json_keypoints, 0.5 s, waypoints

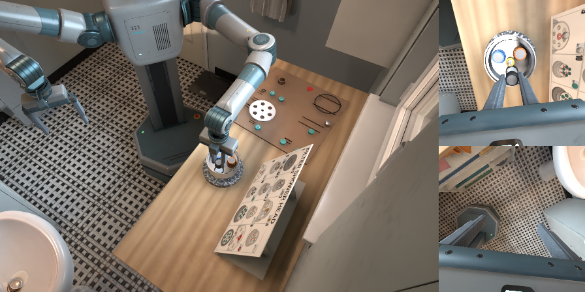R 447 -405 250, 0 0 -100, 0 -100 0, 128. L 715 88 117, 0 0 -100, 75 67 0, 30. Base. Camera 1245 -96 1088, -52 18 -84, 35 94 -1
{"right": {"points": [446.8, -405.0, 370.3, 446.5, -330.7, 250.4, 446.6, -478.7, 250.1]}, "left": {"points": [715.7, 88.0, 236.8, 734.0, 104.6, 116.7, 696.4, 71.0, 116.9]}, "base": [0.0, 0.0, 0.000]}

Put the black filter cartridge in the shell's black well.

{"right": {"points": [446.8, -404.8, 370.3, 446.7, -330.6, 250.4, 446.7, -478.6, 250.2]}, "left": {"points": [714.0, 88.2, 200.5, 729.9, 102.4, 80.6, 698.9, 74.8, 80.4]}}
